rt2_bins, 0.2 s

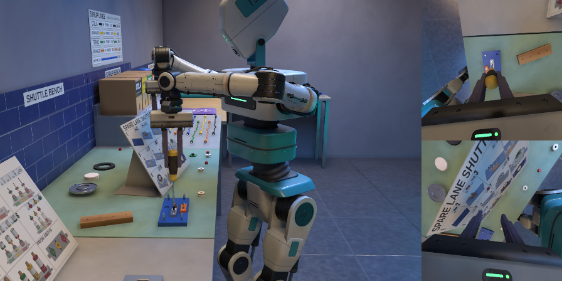R 380 -170 250, 0 1 -100, -97 26 0, 54. L 495 135 186, 0 1 -100, 88 -47 0, 29. Base. Camera 1031 1238 565, -51 -83 -24, -85 52 -1

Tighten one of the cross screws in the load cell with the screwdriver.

0 128 128 128 128 128 128 147 129 128 128 126 128 40 255 128 128 128
